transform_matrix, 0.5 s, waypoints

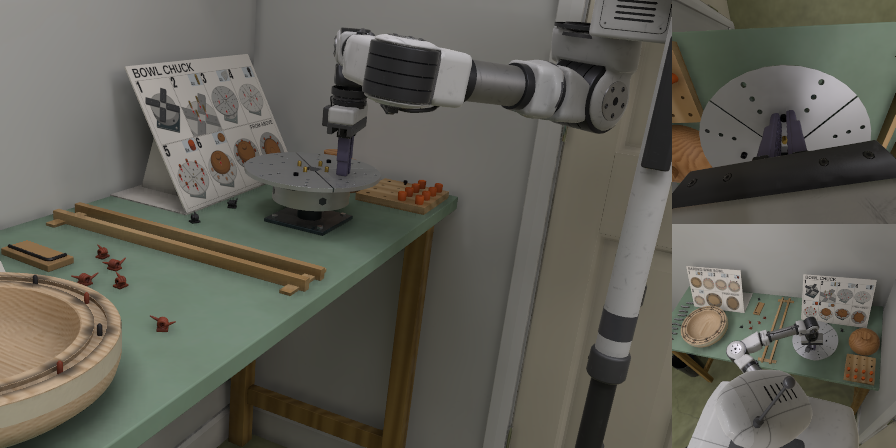R 648 -3 119, 0 0 -100, -17 98 0, 9. Base. Camera 92 1239 468, 39 -86 -32, -90 -44 8
matrix: -0.985 -0.174 0.003 0.648 -0.174 0.985 -0.003 -0.003 -0.002 -0.004 -1.000 0.119; gripper: 0.009
base: 0.000 0.000 0.000

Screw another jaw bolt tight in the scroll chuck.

matrix: -0.498 0.867 0.002 0.647 0.867 0.498 0.002 -0.002 0.001 0.002 -1.000 0.119; gripper: 0.000
